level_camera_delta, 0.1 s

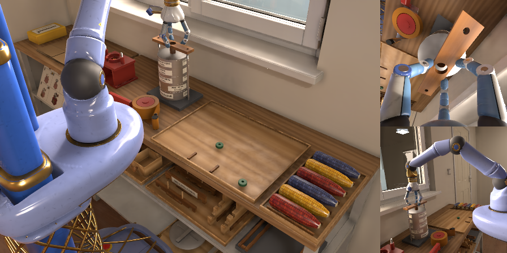R -76 597 1385, 0 100 0, 67 0 74, 51, tips 0 -31 147, 29 18 147, -29 19 147. Base. Camera 1591, -1 59 81, 100 2 0

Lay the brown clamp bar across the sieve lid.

R500505499500500500485t500517494i494489497m506489497 B500500500
